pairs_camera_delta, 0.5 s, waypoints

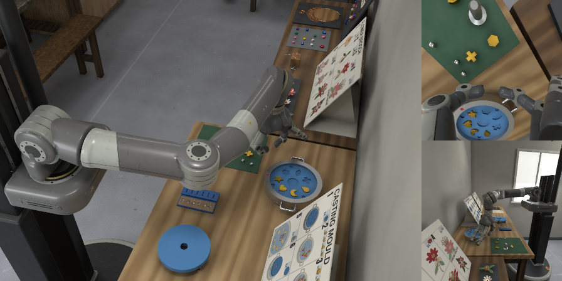R 207 25 1517, 4 71 70, 84 -40 36, 26, tips 0 -26 158, 30 121 160, 0 23 160, -30 122 160. Camera 1122, -1 -72 -69

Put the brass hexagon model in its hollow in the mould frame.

position x=-48 y=-40 z=+72 rotation rx=+0.1 ry=+5.0 rz=+5.4 grip=+1 thumb thumb_x=+0 thumb_y=-1 thumb_z=+0 index index_x=+0 index_y=+4 index_z=-4 middle middle_x=+0 middle_y=+0 middle_z=+0 ring ring_x=+0 ring_y=+3 ring_z=-3
